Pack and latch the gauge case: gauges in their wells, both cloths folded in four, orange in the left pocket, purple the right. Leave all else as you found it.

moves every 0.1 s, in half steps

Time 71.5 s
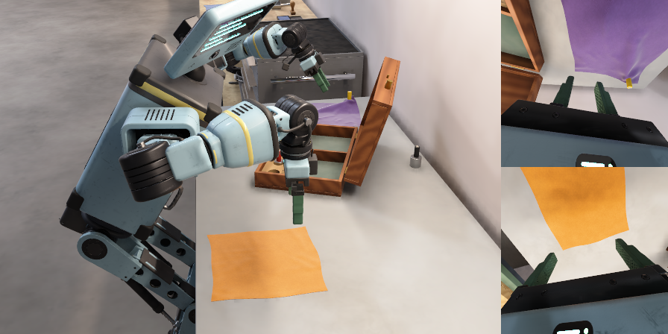C528 R518659506500600500500500600110e449616474 L563665713551585488522501597040e472644756

L548516563501470506500e524494489
L548516563501470506500
L548520561501470506500
L548526561501470508500
L548524559501470506500
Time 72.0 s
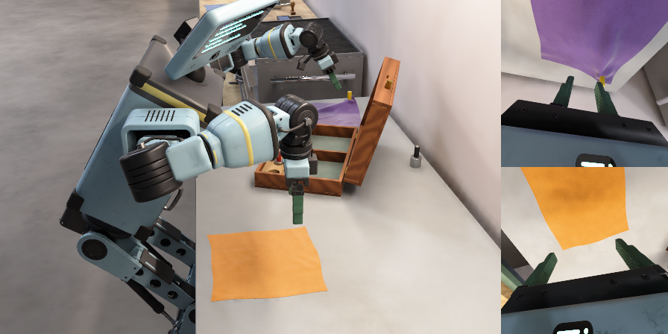C528 R518659506500600500500500600110e449617474 L576670730546589502494501600040e480643752

L543522555501472504500
L536518547501476504500
L526514534499482504500
L519510523500488502500
L509504511
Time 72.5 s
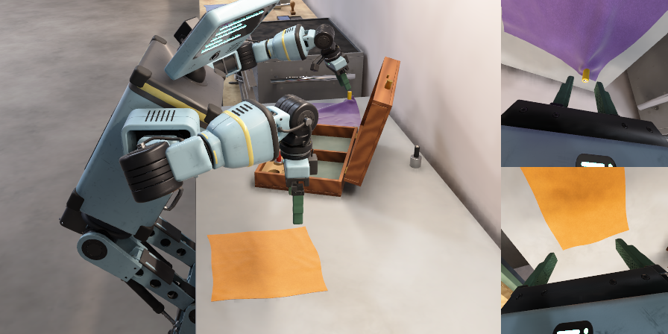C528 R518659506500600500500500600110e449617474 L584675741541591510475501597040e488644747

L501500504502498500500
L500500500
hold
hold
hold
L504508503500500500490
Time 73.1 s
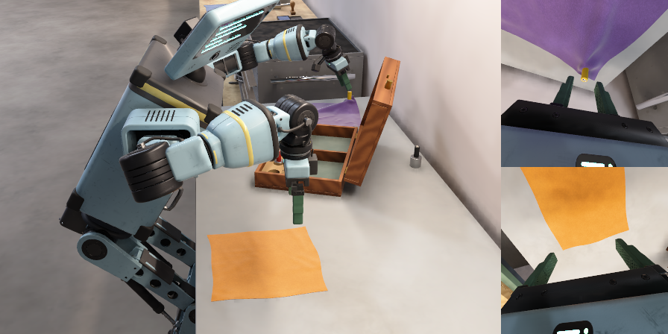C528 R518659506500600500500500600110e449617474 L585675742540591511474500596040e489644746

L508518503
L512526502
L514530502
L514532502
L512530504
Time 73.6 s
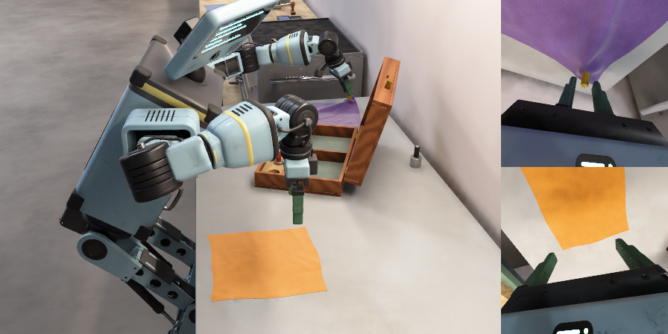C528 R518659506500600500500500600110e449617474 L588682742540591511474500596030e490646745

L510522503498500498500
L508514501
L504508501
Le500492500
hold
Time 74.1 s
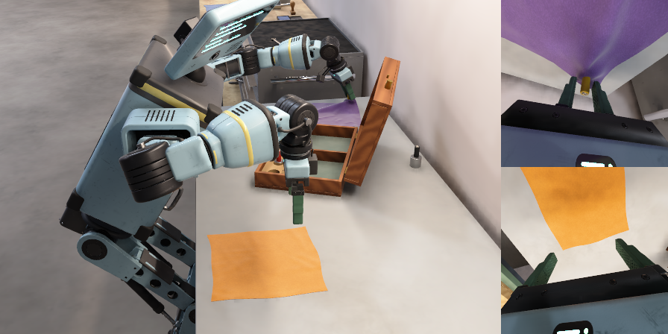C528 R518659506500600500500500600110e449616474 L589686743541591511474501596030e491647744

L500498502500500500470
hold
L500500500
hold
hold
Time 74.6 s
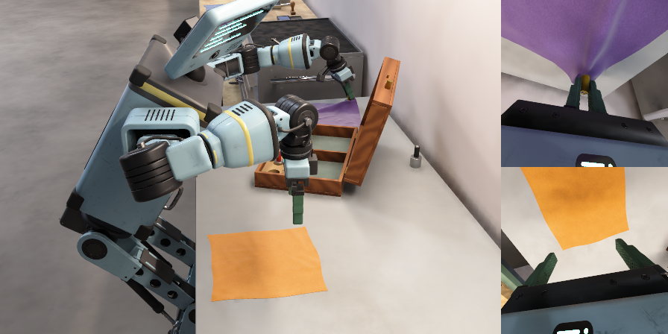C528 R518659506500600500500500600110e449616474 L589686743541591511474501596014e491647745

hold
hold
hold
L497498495
L491496491502500500500
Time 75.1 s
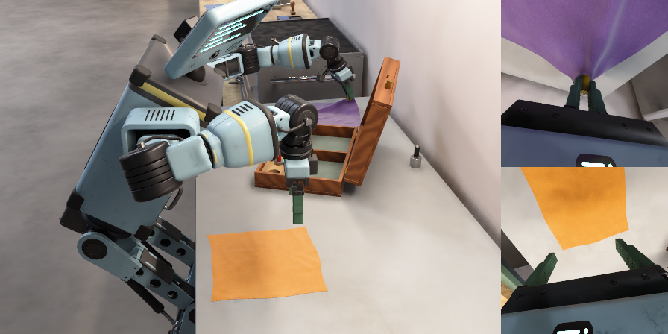C528 R518659506500600500500500600110e449616474 L589686742541591511474501597014e491647745

L487492490
L486490488
L488484488
L490478488
L491472491
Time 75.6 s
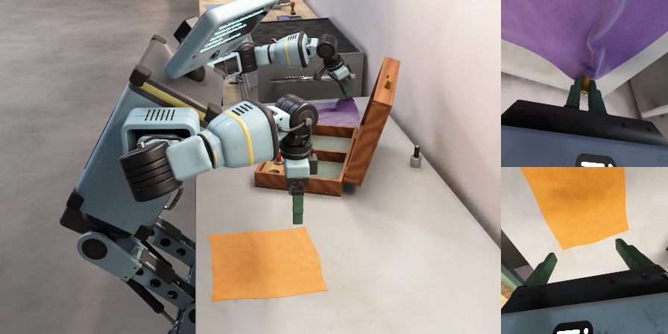C528 R518659506500600500500500600110e449616474 L586683740541590511474500596014e489646746

L491472493
L493474493
L495478493
L497484495
L497488495
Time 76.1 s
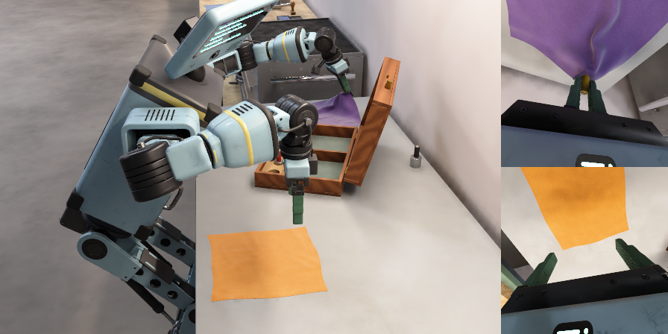C528 R518659506500600500500500600110e449616474 L584676738541591511474500596014e488644747

L498494498
hold
hold
hold
L502502502
L505506505
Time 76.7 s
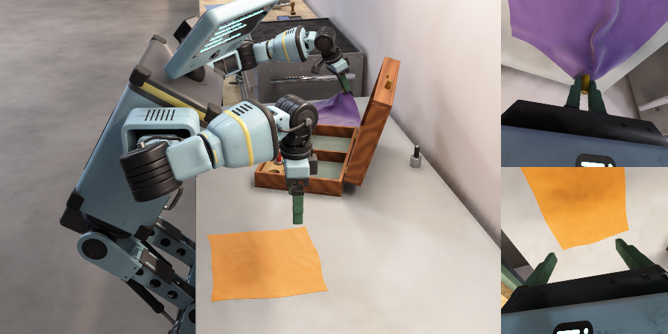C528 R518659506500600500500500600110e449616474 L584676738541591511474500596014e488644747

L507510507
L509512507
L509512509
L509512509
L509514509
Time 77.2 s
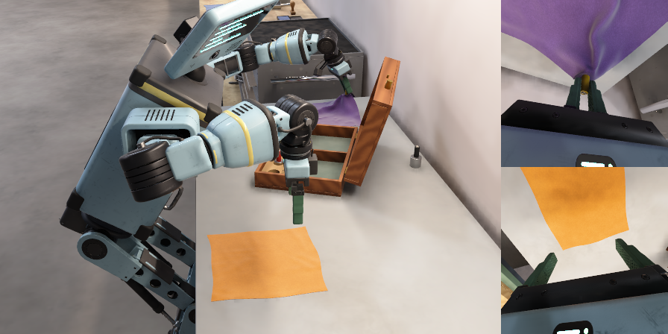C528 R518659506500600500500500600110e449616474 L587679740541591511474500596014e490645746

L511514510
L511514510
L511512510
L512510512
L514508512
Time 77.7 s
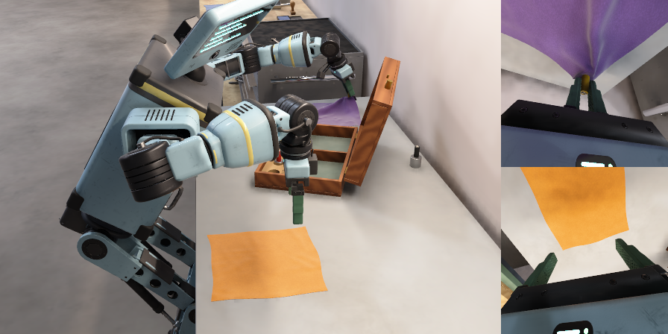C528 R518659506500600500500500600110e449616474 L590683743541591511474500597014e492646744

L514506512
L514502512
L514500512
L514500512
L515500510
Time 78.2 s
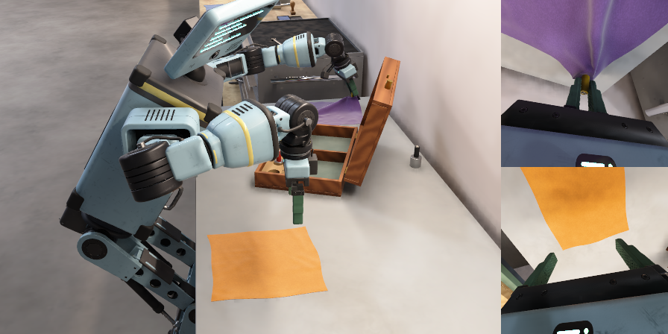C528 R518659506500600500500500600110e449616474 L594684746541591511474500597014e495646741

L513500510
L509500507
L507500505
hold
hold
hold
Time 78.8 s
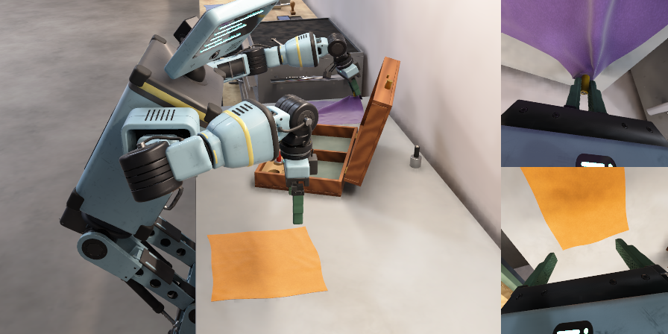C528 R518659506500600500500500600110e449616474 L596684748541591511474500596014e498646739

hold
L500500498
L503500494 B500502501
L504498488 B500503502
L504498484 B500504503
L507500477500502500500 B500506504
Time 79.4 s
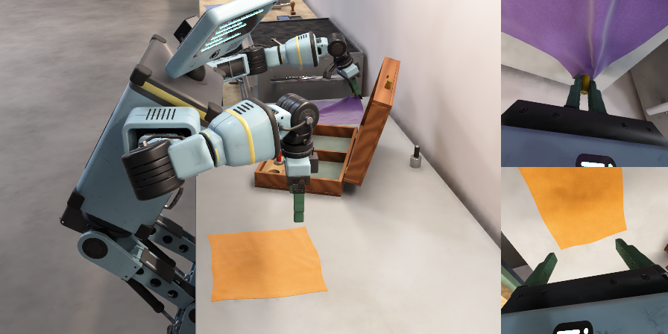C528 R519659508500600500499500600110e450616475 L596684748541591512473500596014e498646740

L510500471 B500507505
L510500471500502500500 B500508506
L511498467500502500500e509494491 B499510506
L512498461500504500500e512492490 B499511507
L514498458 B500512508
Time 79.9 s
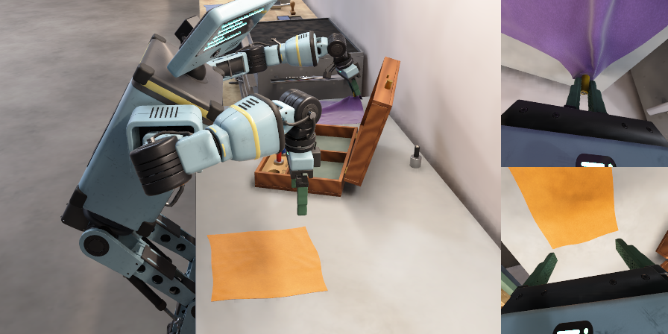C528 R521659516500600500496500600110e452617481 L596684748541591512474499596014e498646744

L517498454498504500500 B500513508
L517504448 B500514509
L515500450500504500500 B499514510
L518498446 B499514510
L518498442500504500500 B499515510
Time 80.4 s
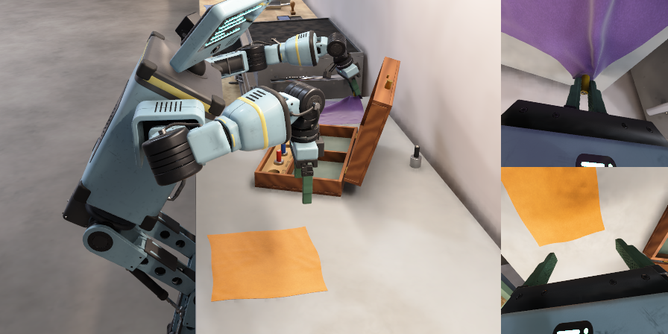C528 R524659527500600500493500600110e457617490 L596684747541591511473500596014e498646748

L521500440500504500500 B500516510
L521500440500506500500 B500517511
L519500440 B500517511
L519498440500504500500e520492471 B499517511
L521498438500506500500 B499517511
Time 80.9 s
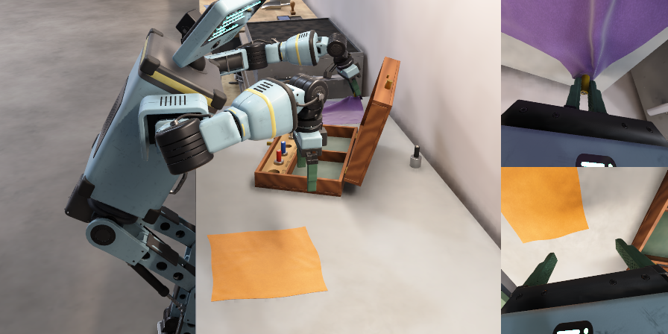C528 R527659540500600500489500599110e462617500 L596684748541591511474500596014e499645753

L521498440 B499516511
L519502440500504500500 B500516511
L519500440500504498500 B500516511
L518498442500504498500 B500516511
L517500448500504500500 B499515510
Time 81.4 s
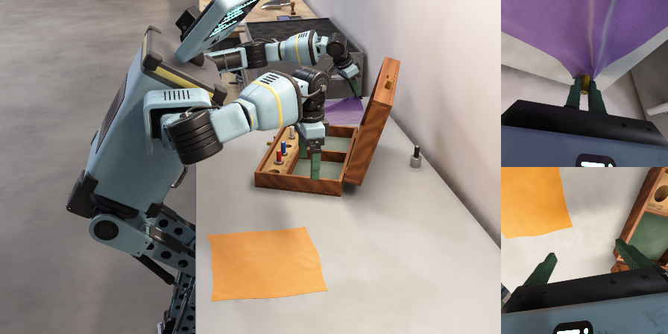C528 R530659554500600500485500599110e466617511 L596684748541590511473500596014e499645756

L517498448500504500500 B499514509
L515498450500504500500 B499513509
L515498454500504500500 B500512508
L514500460 B500512508
L513498463500502500500e512490473 B500511507
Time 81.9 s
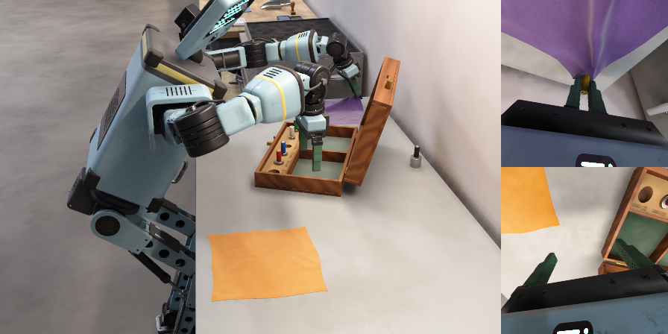C528 R532659564500600500482500598110e469617520 L596684748541591511473500596014e499645756

L511498467 B500509506
L508498473500502500500 B500507505
L508500473 B500507504
L507500481500502500500 B500506504
L504498486 B499504503
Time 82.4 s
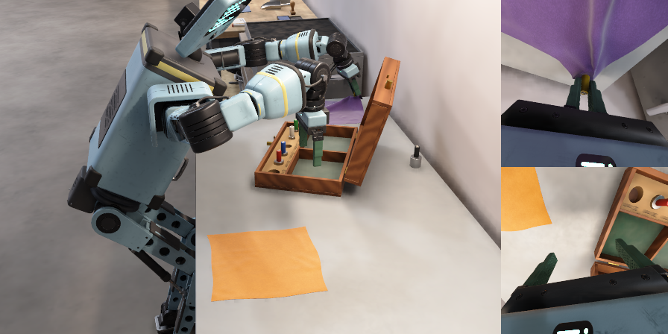C528 R533659570500600500480500598110e471617525 L596684749541591511473500596014e499644756

L501498492 B499502502
L501498492
hold
hold
hold
hold
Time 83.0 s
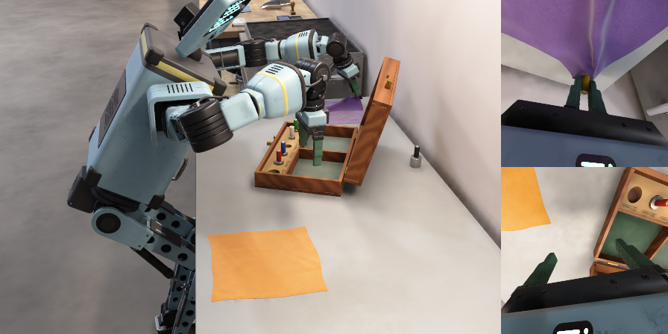C528 R532659570500600500480500598110e471617525 L596684748541591511473500596014e499644756

hold
hold
R498500498
R498502498502502500500
R497502495502504500500
R495502493502504498500e491508495
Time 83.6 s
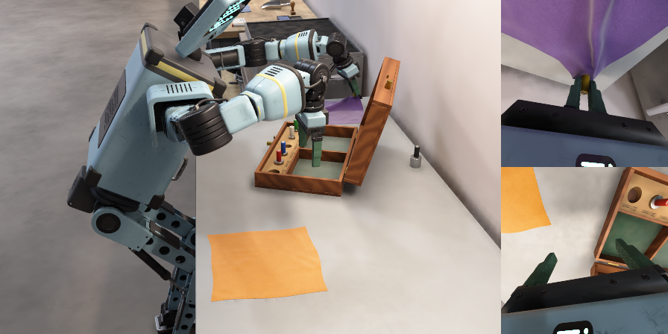C528 R532659569500600501481499598110e470618525 L596684748541591511473500596014e499644756

R495502493504504499500e489510494
R493504495504506499500e489514492
R493506495506506501500e491518491
R493508495506506501500e491522491
R493510495506506499500e489526490
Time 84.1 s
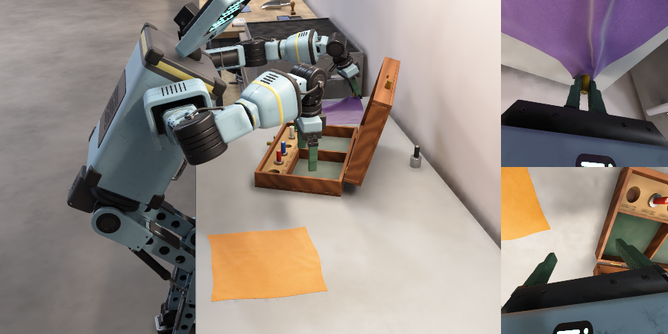C528 R530661568501600506487494599110e468622522 L596684748541591511473500596014e499644756

R492510497506506499500e491528491
R492510501508506499500e493530491
R493512505510506501500
R495512507508504501500
R496512512508502499500e503536494
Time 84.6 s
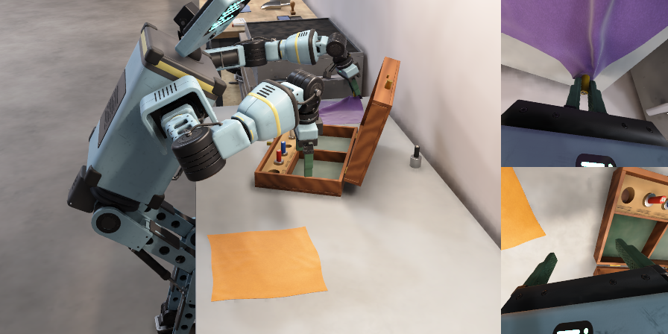C528 R528664569501599514491486599110e466631520 L596684748541591511473500596014e498644756

R498512516510502499500e508540497
R499510522510500499500e512538498
R500510526508498501500e518536501
R502508531506498499500e522532503
R501508533506496501500e525532506
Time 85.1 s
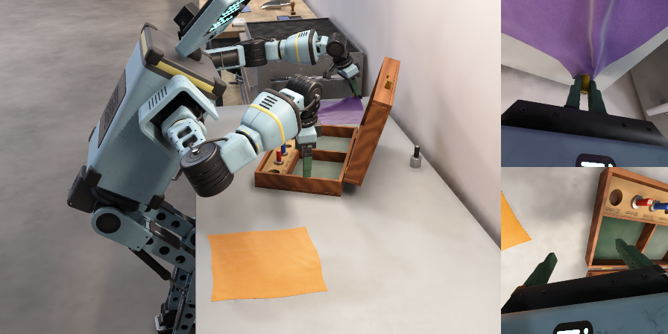C528 R528667576501598522491479597110e470641520 L596684748541591511473500596014e499644756

R503502537506494499500e529528508 Le500496502
R507500539504494499500e533522509
R504498541502494498500e537520511
R504496543502492498500e537512513
R504492543501490496500e538506515
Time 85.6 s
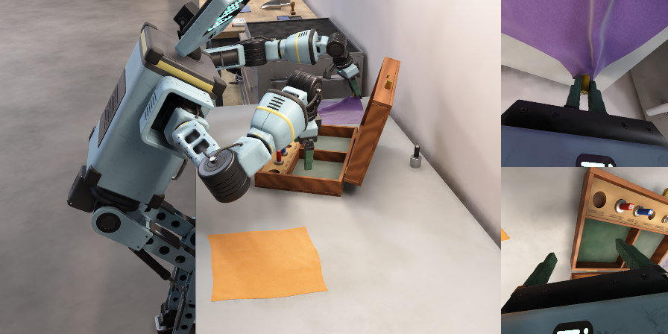C528 R530666587501597525484476596110e479647523 L596684748541591511473500596014e498643756

R504490541499490496500e540500518
R502488541497490495500e540496518
R503486539495492495500e540490520
R501484536493492495500e538486519
R501486533493492495500e534482519
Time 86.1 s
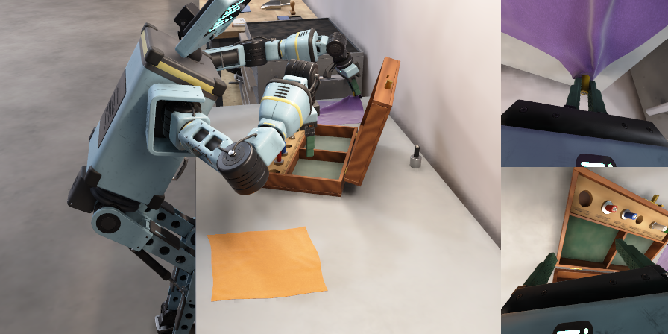C528 R530663596504598521476481595110e490645528 L596684748541591511473500596014e499643756

R500486530493492495500e530482518
R500484528493492493500e526480516
R499486524491494493500e524474516
R497486520491496495500e524476517
R499484518491496495500e518476515 Le500498500
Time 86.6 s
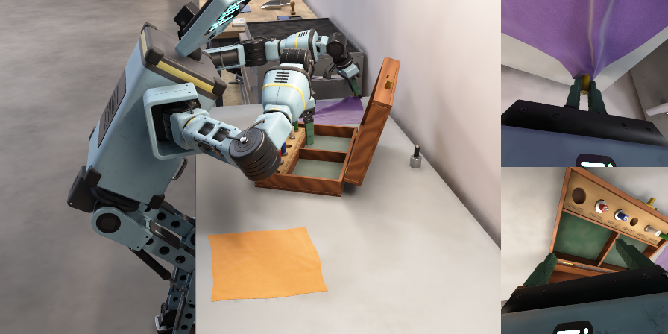C528 R530658604509599512468491594110e497639533 L596684748541591511473500596014e498643756

R500488516493496495500e514476514
R498490514493496495500e511480510
R499490510495498495500e509482509
R499492508495498495500e507486507
R499494506e505488507
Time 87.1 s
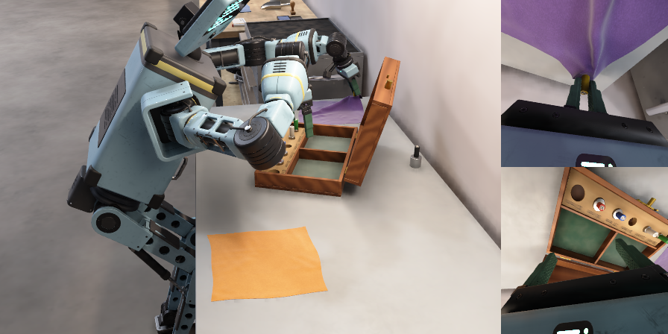C528 R529656607513599506466499594110e500634537 L596684748541591511473500596014e498643756

R499496504496500497500
R500496502
hold
hold
R503502519500496498460
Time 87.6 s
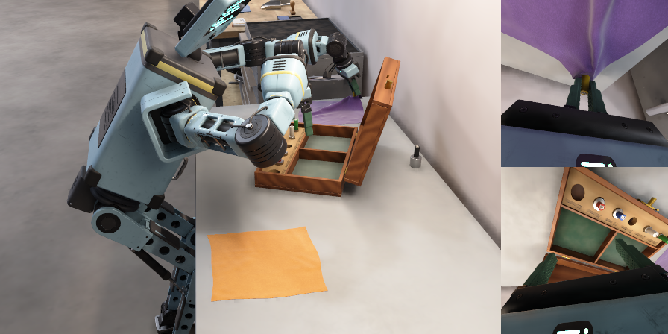C528 R529655608514599505466500594110e501633537 L596684748541591511473500596014e498643756

R509504540500494498460
R516506559503492496460 L500500500
R521508570503490496500
R521510578503488494500e545488553
R520510586505488495500
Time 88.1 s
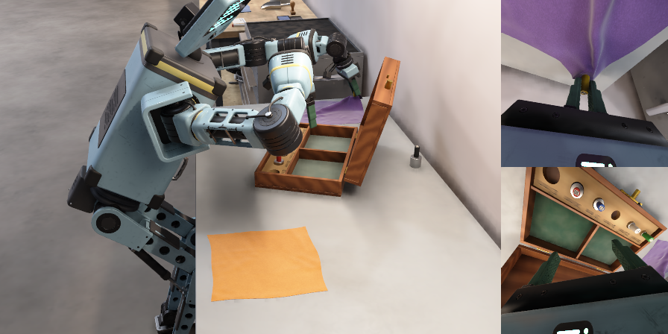C528 R534657626517598508457500590090e511631548 L596684748541591511473500596014e498643756

R522510588505488495460
R522512586505488495460
R522512588505488493460
R522510588505488493460
R520510588503488494460e531494569
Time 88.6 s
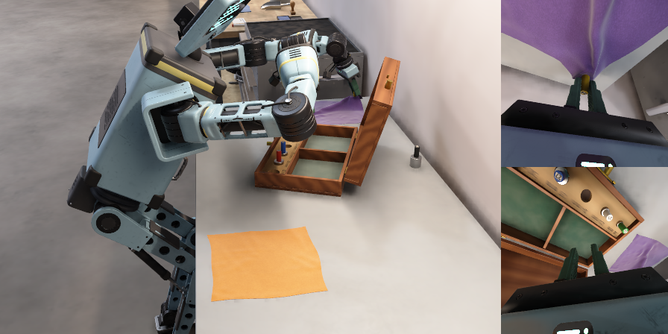C528 R539660648520597514448499586025e522630567 L596684748541591511473500596014e498643756

R520510588503488494500
R522508588505488493500
R520510586505488495500
R520510588505488495500
R522510588505488493500
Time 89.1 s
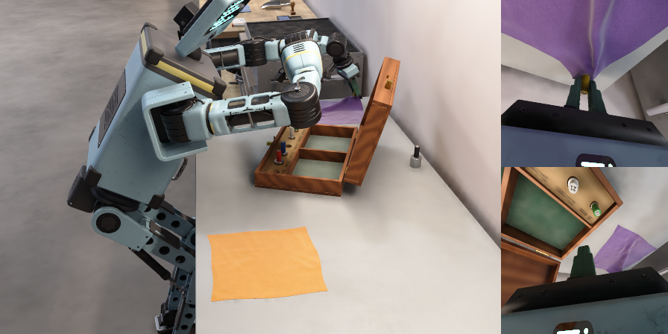C528 R545663674523595520438499578000e528631587 L596684748541591511473500596014e498643756

R522510586505488493500e508498570
R522512586503488494500
R522516586503486494500
R525526582505488493500
R526540574505492495500
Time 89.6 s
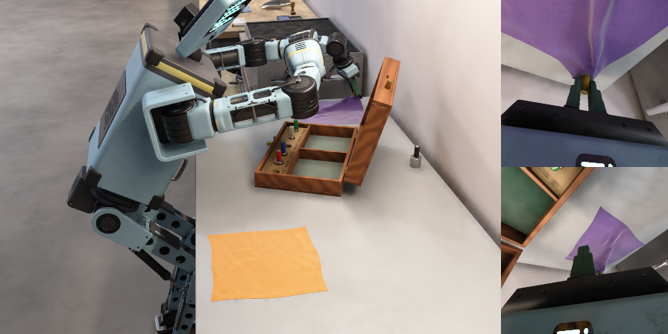C528 R551669697526593525429500571000e530632606 L596684748541591511473500596014e499643756

R525552566
R526562558
R525566550e494528546
R522562542
R520554533
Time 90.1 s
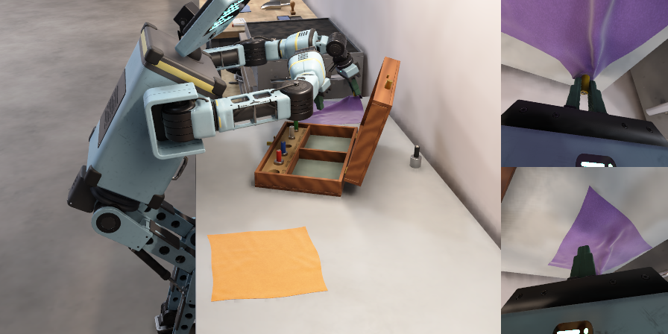C528 R557685712526593526429500570000e528640621 L596684748541591511473500596014e498643756

R515544524
R512530516
R507514509
hold
hold
R500500498
